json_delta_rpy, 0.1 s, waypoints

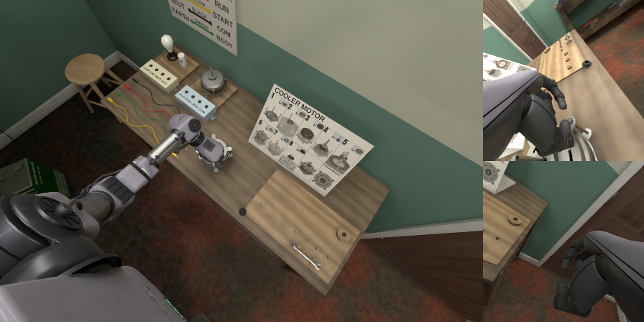R 264 -415 196, -1 0 -100, 99 -14 -1, 8, tips 15 30 109, 22 63 109, 5 43 74, -11 40 66, -27 38 59. L 376 331 91, 1 -7 -100, -18 98 -7, 8, tips 16 -30 109, 22 -62 110, 5 -44 74, -11 -40 66, -27 -38 59. Base. Head 40 69. Camera 202 36 949, 28 24 -93, 65 -76 0

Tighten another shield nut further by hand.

{"right": {"position": {"x": 1.2, "y": -0.6, "z": 0.2}, "rotation": {"roll": -0.1, "pitch": -0.2, "yaw": -0.3}, "thumb": {"thumb_x": 0.9, "thumb_y": 0.1, "thumb_z": 0.0}, "index": {"index_x": 0.0, "index_y": 0.4, "index_z": -0.3}, "middle": {"middle_x": 0.0, "middle_y": 0.0, "middle_z": 0.1}, "ring": {"ring_x": -0.1, "ring_y": 0.0, "ring_z": 0.1}, "little": {"little_x": -0.1, "little_y": 0.1, "little_z": -1.1}}, "left": {"position": {"x": 1.5, "y": -1.7, "z": 1.4}, "rotation": {"roll": -0.3, "pitch": -0.3, "yaw": 0.7}, "grip": 0.07, "thumb": {"thumb_x": -0.1, "thumb_y": -1.0, "thumb_z": 0.1}, "index": {"index_x": 0.3, "index_y": -0.1, "index_z": 0.1}, "middle": {"middle_x": 0.0, "middle_y": 0.0, "middle_z": 0.1}, "ring": {"ring_x": -0.2, "ring_y": 0.0, "ring_z": 0.1}, "little": {"little_x": -0.1, "little_y": -0.1, "little_z": 0.0}}, "base": {"forward": 0.0, "left": 0.1, "turn_left": 0.0}, "head": {"pan": -0.5, "tilt": 0.0}}
